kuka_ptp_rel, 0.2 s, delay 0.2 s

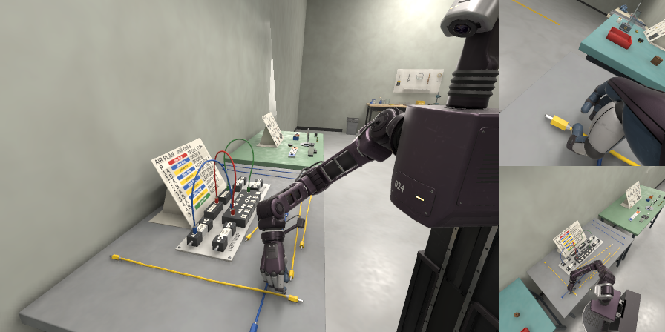R joints 26 42 -51 107 76 -63 -23, 355 -57 38, -29 11 -95, 34 94 0, 9, tips 15 24 90, 15 55 91, 6 36 62, -8 34 55, -18 33 51. Torso joints 773. Base. Camera 499 452 541, -8 -95 -31, -100 8 2

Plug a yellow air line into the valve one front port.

PTP_REL {A1 -0.65, A2 -0.36, A3 -0.31, A4 -0.91, A5 -0.38, A6 0.75, A7 -0.88}
GRIP(9.5)
